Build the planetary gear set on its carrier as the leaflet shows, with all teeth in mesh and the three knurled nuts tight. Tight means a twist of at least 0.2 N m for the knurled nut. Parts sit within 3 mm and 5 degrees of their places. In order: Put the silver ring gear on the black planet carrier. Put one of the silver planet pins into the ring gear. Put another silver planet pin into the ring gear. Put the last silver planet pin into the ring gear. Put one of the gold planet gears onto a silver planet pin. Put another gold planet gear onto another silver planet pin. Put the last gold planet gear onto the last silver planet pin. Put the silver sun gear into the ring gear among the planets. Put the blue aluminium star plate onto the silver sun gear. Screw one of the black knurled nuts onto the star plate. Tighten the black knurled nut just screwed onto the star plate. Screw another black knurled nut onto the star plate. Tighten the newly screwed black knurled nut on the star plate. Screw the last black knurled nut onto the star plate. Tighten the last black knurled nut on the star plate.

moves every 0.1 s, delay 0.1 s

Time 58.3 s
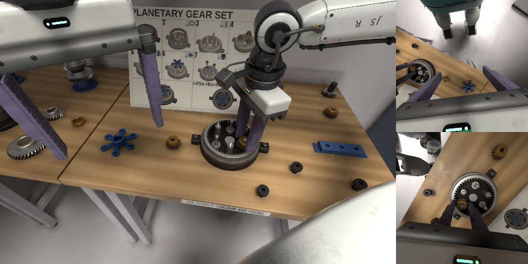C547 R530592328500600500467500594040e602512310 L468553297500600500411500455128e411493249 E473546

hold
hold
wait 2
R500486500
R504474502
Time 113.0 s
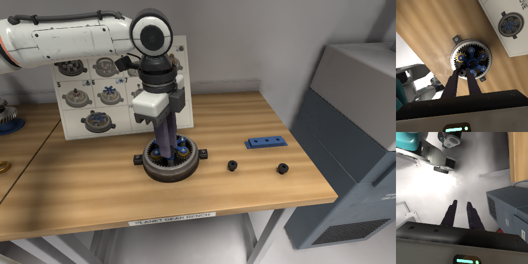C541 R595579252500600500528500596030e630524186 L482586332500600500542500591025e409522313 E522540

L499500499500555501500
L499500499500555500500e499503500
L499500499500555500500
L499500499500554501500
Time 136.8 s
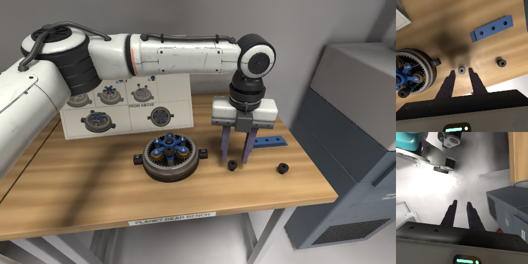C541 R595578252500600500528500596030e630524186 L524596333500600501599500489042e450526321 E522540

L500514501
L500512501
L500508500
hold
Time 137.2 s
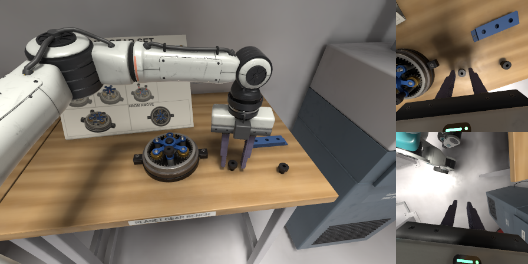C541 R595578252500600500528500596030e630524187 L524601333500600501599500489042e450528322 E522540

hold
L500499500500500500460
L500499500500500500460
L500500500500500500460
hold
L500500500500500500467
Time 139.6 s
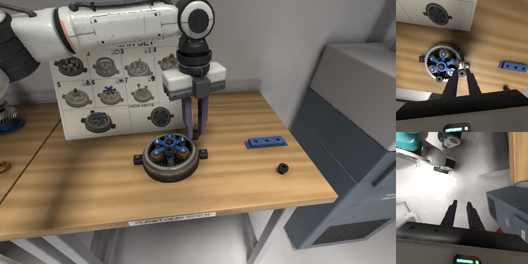C541 R595579252500600500528500596030e630524186 L496582345500600501589499545024e427520319 E522540

L480504509500480501500
L490503505500469501500
L497501501500458500500
L500500500500452500500e500496499
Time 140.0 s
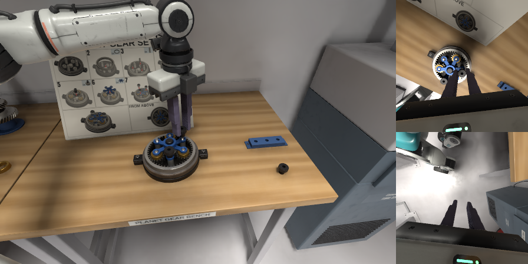C541 R595579252500600500528500596030e630524186 L489583348500600500564500577024e421521317 E522540

L500500500500451500500
L500500500500451500500e501495499
L500500499500451500500
L501499500500451500500
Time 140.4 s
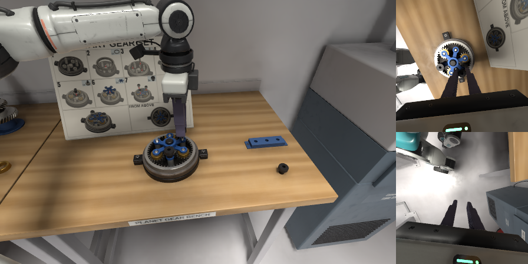C541 R595579252500600500528500596030e630524186 L489583348499600500495500600024e421519317 E522540

L501500500500451499500e500493498
L500500500500451499500
L499499500500451500500
L500500500499451500500
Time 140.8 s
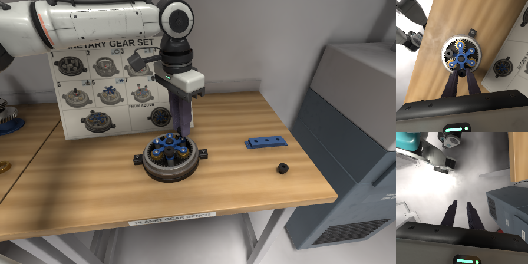C541 R595579252500600500528500596030e630524187 L489583348500600500428500569024e421517316 E522540

L500500500500454499500e501495499
L500500500500471500500
L500499500500490500500
L500500500
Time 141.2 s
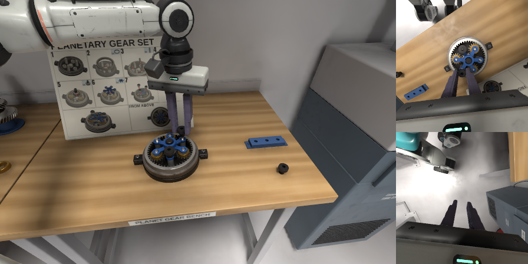C541 R595579252500600500528500596030e630524187 L489583348500600500403500523024e421515316 E522540

hold
L500500500
L500502500
L500504501
L500506501
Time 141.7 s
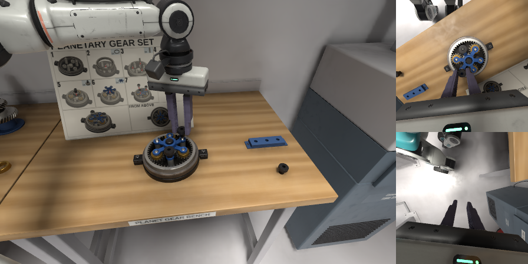C541 R595579252500600500528500596030e630524186 L489584348500600500403500523024e421516316 E522540

L500507500500503500500
L500505499500521500500
L500502500500541500500
L500502500500549500500e500504501
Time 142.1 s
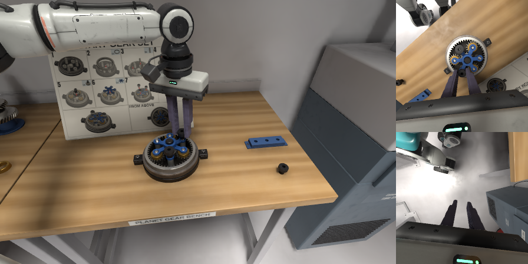C541 R595579252500600500528499596030e630524187 L489586348500600500410500543024e421517316 E522540

L500502500500550500500
L500502500500551500500
L500502500500552500500e500503501
L500502500500551500500
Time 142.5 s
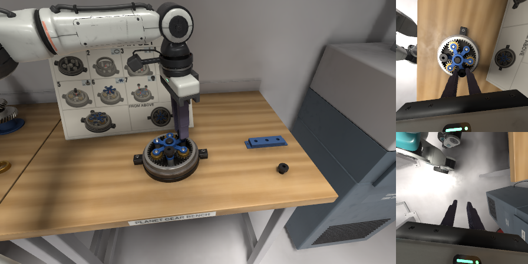C541 R595578252500600500528499596030e630524187 L489586348500600500465500594024e421519317 E522540

L501502499500551500500
L501502499500551500500
L500502499500551500500e501502501
L500502499500551500500
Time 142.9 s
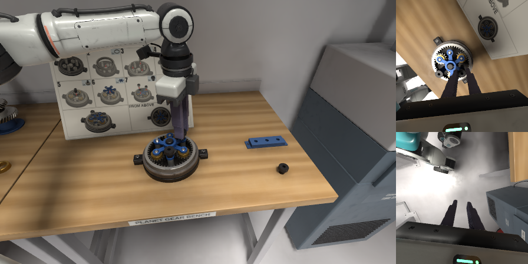C541 R595578252500600500528500596030e630524186 L489586348500600500539500592024e421521317 E522540

L500502499500551500500
L500502499500552500500e500503501
L500502499500552500500
L500502498500551500500
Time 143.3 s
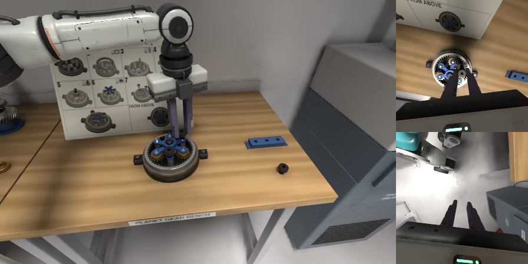C541 R595579252500600500528500596030e630524186 L489586348500600500592500538024e420522318 E522540

L500502498500551500500
L500502498500551500500e499502500
L499502498500551500500
L499502498500551500500
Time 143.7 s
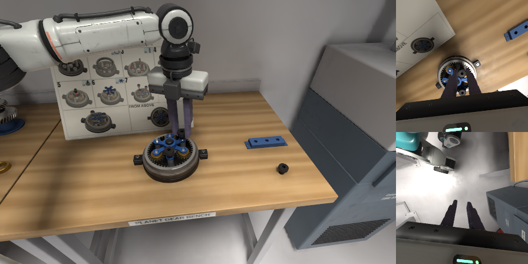C541 R594579252500600500528500596030e630524186 L489586348500600500593500464024e420524318 E522540

L499502498500548501500
L499502499500530501500e500500500
hold
L499502499500502501500
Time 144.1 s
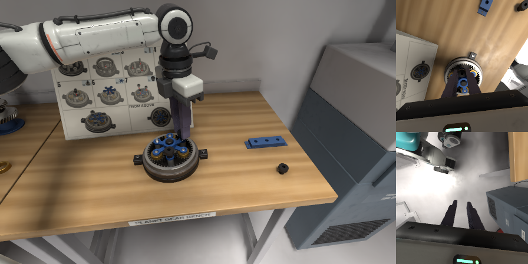C541 R595579252500600500528499596030e630524186 L489586348501600501560500420024e420525318 E522540

hold
L499502499500500501510
L499501499500500501509
L499501499500496500500
L499501499500477500500
L499500499500457500500
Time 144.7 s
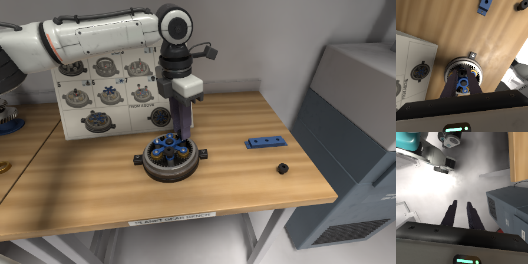C541 R595579252500600500528500596030e630524186 L489586348501600500562500422033e420525318 E522540

L500499500500449500500e501494499
L500499500500447500500
L500499500500446500500
L500500500499446500500e502496500
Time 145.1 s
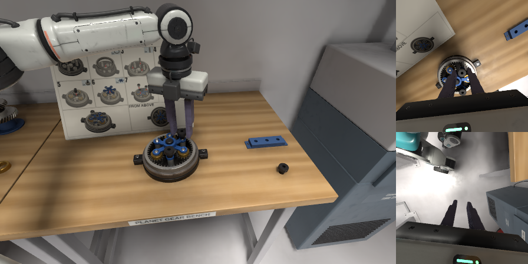C541 R595578252500600500528500596030e630524186 L489586348500600501598500482033e420523318 E522540

L500501500499446500500
L500500500500446500500
L500500500500446500500e500496499
L500500500500446500500
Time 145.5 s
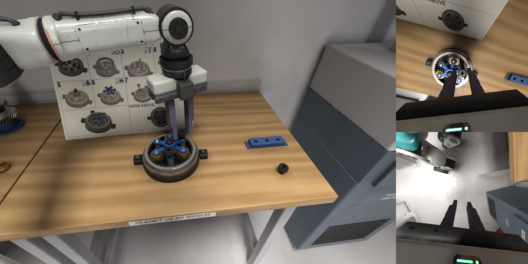C541 R595579252500600500528500596030e630524186 L489586348500600500580500560033e420523318 E522540

L500500500500447500500
L500500500500447500500e501494499
L500500500500446500500
L500500500500446500500
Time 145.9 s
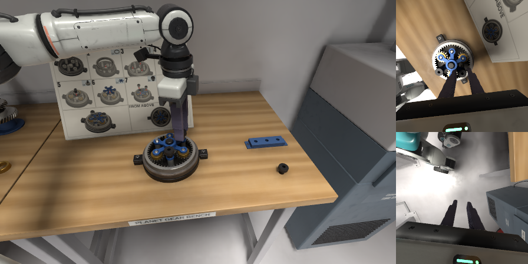C541 R595579252500600500528500596030e630524186 L489586348500600500511500599033e420520317 E522540

L500500500500446500500e501495499
L500500500500446500500
L500500500500446500500
L500500500500446500500e500494498
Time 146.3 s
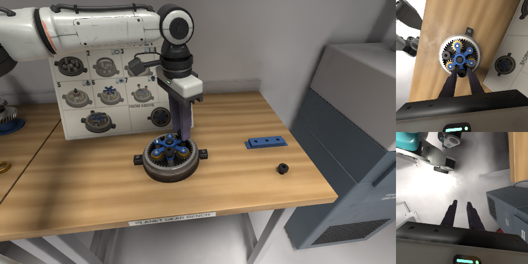C541 R595579252500600500528500596030e630524186 L489586348500600500434500575033e421519317 E522540

L500500500500447499500
L500500500500447499500
L500500500500446500500e500494498
L500500500500446500500
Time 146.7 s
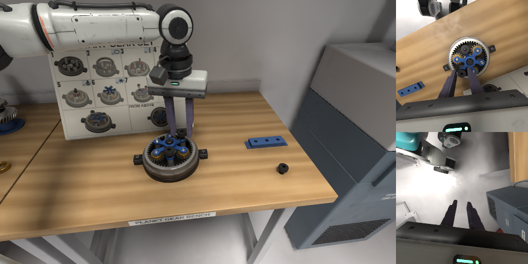C541 R595579252500600500528500596030e630524187 L489586348500600500400500503033e421517316 E522540

L500500499500446500500e501493498
L500500500500446499500
L500500500500446499500
L500500500500446500500e502492498
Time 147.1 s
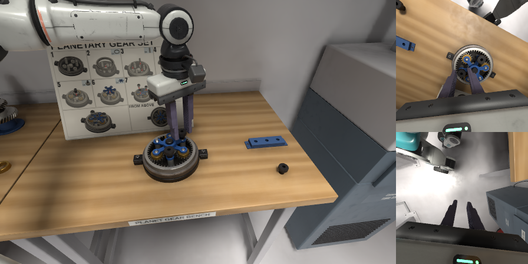C541 R595579252500600500528500596030e630524186 L489586348500600500430500429033e421514315 E522540

L500500500500447500500
L500499500500451500467
L500500500500469499500
L500500500500493500500
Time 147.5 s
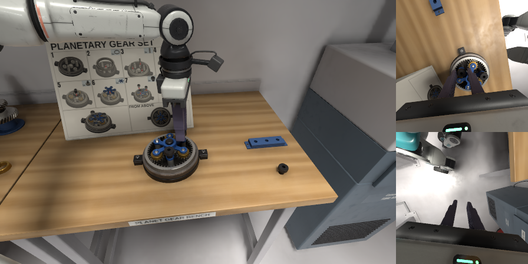C541 R595579252500600500528500596030e630524186 L489586348500600500502500400033e422511315 E522540

L500500500500522500500e500500500
L500500499500543500500
L500500499500552500500
L500500499500554500500e500506502
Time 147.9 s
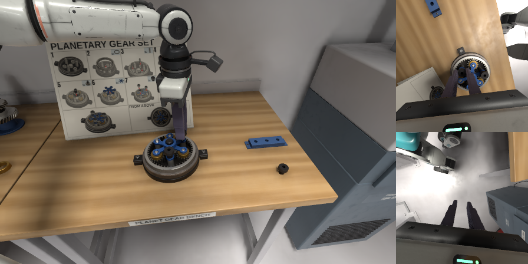C541 R595579252500600500528500596030e630524186 L489586348501600500478500402024e421512315 E522540

L500500499500555501500
L500500498500555501500
L500500498500554500500e500505502
L500500498499554500500
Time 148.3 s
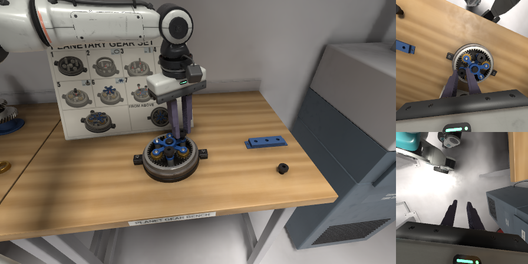C541 R595579252500600500528500596030e630524186 L489586348500600500414500450024e421515316 E522540

L500500498499555501500
L499500498500555501500e499505501
L499500498500554501500
L499500498500554501500
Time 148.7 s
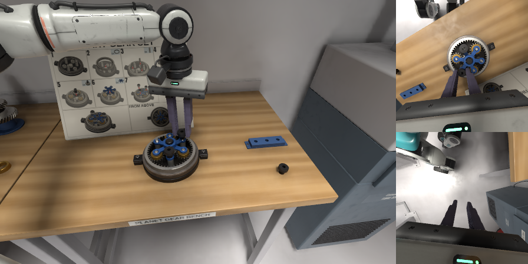C541 R595579252500600500528500596030e630524186 L489586348501600500404500529024e421517316 E522540

L499500498499554501500e501503501
L499500498500555501500
L498500498500555501500
L498500499500554501500e500503501
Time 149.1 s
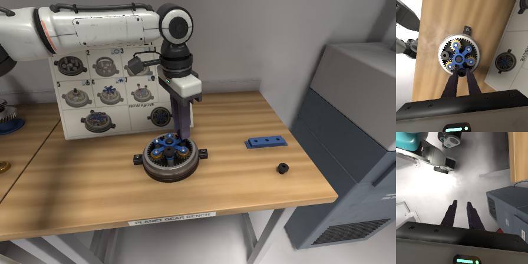C541 R594578252500600500528500596030e630524186 L489586348501600500456500590024e420519317 E522540

L498500499500554501500
L498500499500554501500
L498500499501554501500e500504501
L498500499501555501500
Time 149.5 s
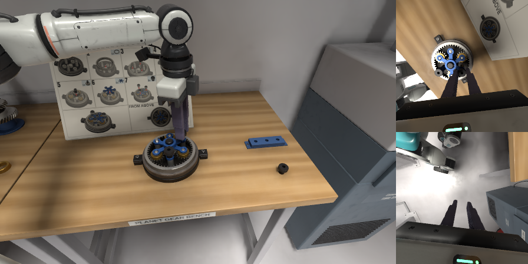C541 R595579252500600500528500596030e630524186 L489586348501600500536500593024e420522317 E522540

L498500500501555501500e499502500
L498500500500554501500
L499500500500554501500
L499500500500554501500e499502500
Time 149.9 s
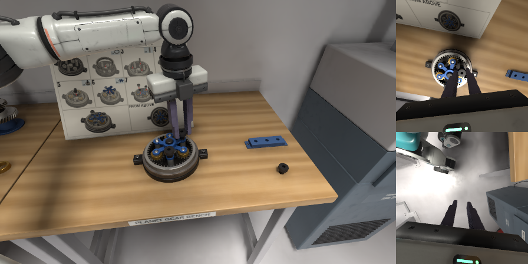C541 R594579252500600500528500596030e630524186 L489586348500600500593500537024e420523318 E522540

L499500500500554500500
L499500500501554500500
L499500500501554501500e499502500
L500500500500550501500
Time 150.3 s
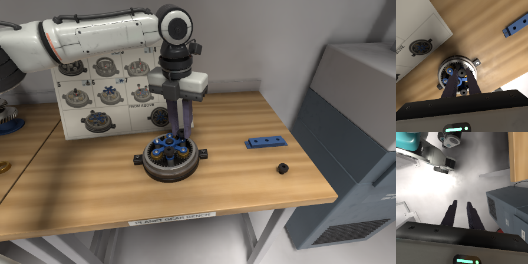C541 R595579252500600500528500596030e630524186 L489586348500600500590500457024e420525318 E522540

L500500500500531501500
L500500500500511500500
hold
hold
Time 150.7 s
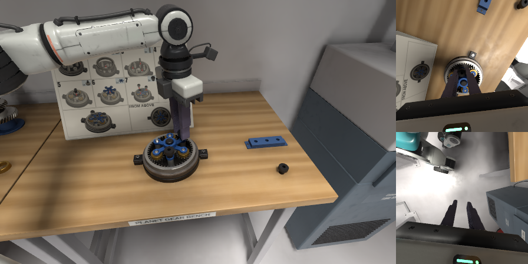C541 R595579252500600500528500596030e630524186 L489586348500600500560500420024e420525318 E522540

L500500500500499500510
L500500500500496500509
L500500500500477500500
L500500500500457500500e500495499
L500500500500448500500
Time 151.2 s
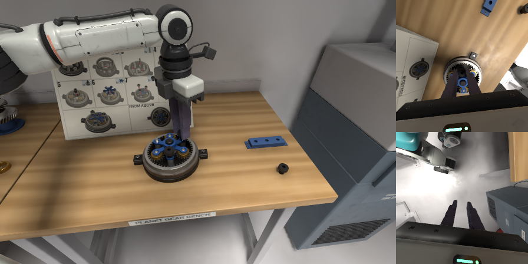C541 R595579252500600500528500596030e630524186 L489586348500600500571500430032e420525318 E522540

L500500500500446500500
L500500500500446500500e500496499
L500500500500446500500
L500499500500447500500
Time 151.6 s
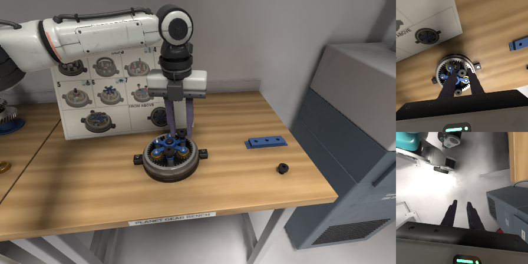C541 R595578252500600500528500596030e630524186 L489586348500600500600500503033e420523318 E522540

L500500500500447500500e500495499
L500500500500446500500
L500500500500446500500
L500501500500446500500e500496499
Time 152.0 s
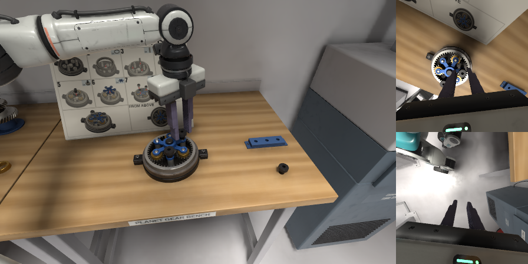C541 R595579252500600500528499596030e630524187 L489586348500600500566500575033e420522317 E522540

L500500500500446500500
L500499499500446500500
L500500499500446500500e501494499
L500500500500447500500
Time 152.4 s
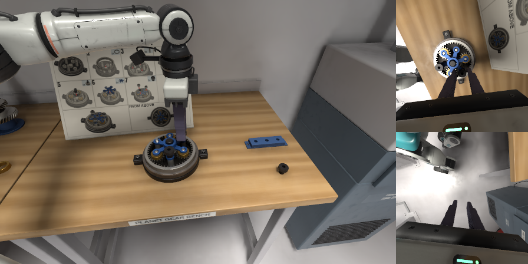C541 R595579252500600500528500596030e630524187 L489586348500600500490500599033e420521317 E522540

L501500500500447500500
L500500500500446499500e501495499
L500500500500446499500
L500500500500446500500
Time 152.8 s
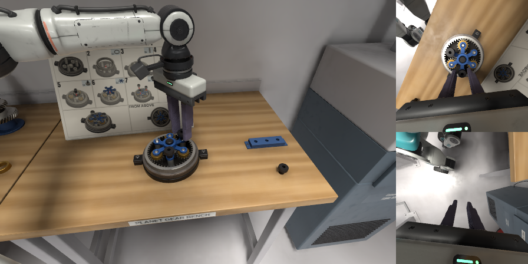C541 R595579252500600500528500596030e630524186 L489587348500600500420500560033e421518317 E522540

L500500500500446500500e502494499
L500500500500446500500
L500499500500446499500
L500500500500446499500e500494498
